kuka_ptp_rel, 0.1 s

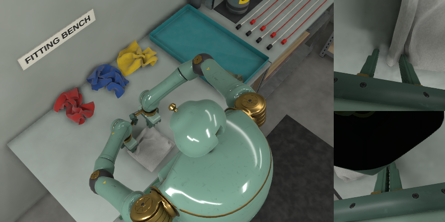R joints 80 22 -117 81 99 -60 -6, 466 -92 812, -3 7 -100, 100 -8 -4, 4. L joints 58 9 -88 65 85 -84 -7, 465 49 778, -4 -8 -100, -100 2 4, 42. Torso joints 394. Base. Camera -127 427 2330, 34 -36 -87, -73 -69 1

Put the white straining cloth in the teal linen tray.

R: GRIP(5.2)
L: PTP_REL {A1 -0.05, A2 0.09, A3 -0.06, A4 0.29, A5 -0.07, A6 -0.05, A7 0.25}
L: GRIP(38.6)
